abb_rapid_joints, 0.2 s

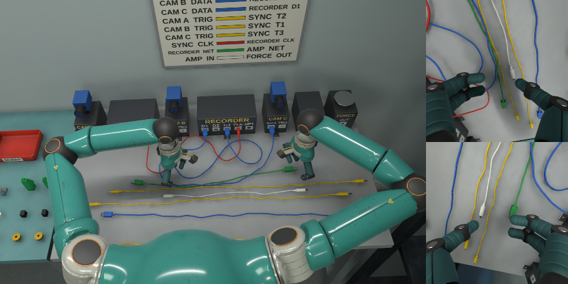R joints 86 100 -48 122 102 -90 27, 425 -337 870, 0 0 -100, 94 35 0, 49, tips 0 -39 139, 12 28 131, -12 25 131. L joints 112 51 -64 116 95 -98 69, 428 54 867, 1 0 -100, -93 37 -1, 49, tips 0 39 139, 12 -26 131, -12 -27 131. Torso joints 347. Base. Camera -201 -72 1913, 58 0 -81, -4 -100 -3
T_ROB_R: MoveAbsJ [86.1,99.9,-47.8,121.8,102.3,-89.5,26.6], vmax, fine, tool0;
T_ROB_R: g_MoveTo 48.6;
T_ROB_R: Set_thumb [0.0,-39.4,139.1];
T_ROB_R: Set_index [11.5,27.7,130.8];
T_ROB_R: Set_middle [-11.5,24.9,130.7];
T_ROB_L: MoveAbsJ [112.4,50.8,-63.8,115.6,94.9,-97.8,68.7], vmax, fine, tool0;
T_ROB_L: g_MoveTo 48.6;
T_ROB_L: Set_thumb [0.0,39.3,138.9];
T_ROB_L: Set_index [11.5,-26.2,131.2];
T_ROB_L: Set_middle [-11.5,-26.6,130.9];
Set_torso [347.5];
Set_base [0.0,0.0,0.0];

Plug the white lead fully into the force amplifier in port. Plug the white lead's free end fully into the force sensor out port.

T_ROB_R: MoveAbsJ [84.2,103.3,-48.0,124.7,103.0,-86.6,34.7], vmax, fine, tool0;
T_ROB_R: g_MoveTo 34.6;
T_ROB_R: Set_thumb [0.0,-28.8,130.0];
T_ROB_R: Set_index [11.5,22.2,130.9];
T_ROB_R: Set_middle [-11.5,20.7,130.8];
T_ROB_L: MoveAbsJ [111.2,53.0,-63.8,119.5,95.1,-97.3,78.6], vmax, fine, tool0;
T_ROB_L: g_MoveTo 34.5;
T_ROB_L: Set_thumb [0.0,29.1,129.7];
T_ROB_L: Set_index [11.5,-20.8,130.7];
T_ROB_L: Set_middle [-11.5,-22.2,130.8];
Set_base [0.2,0.0,0.0];
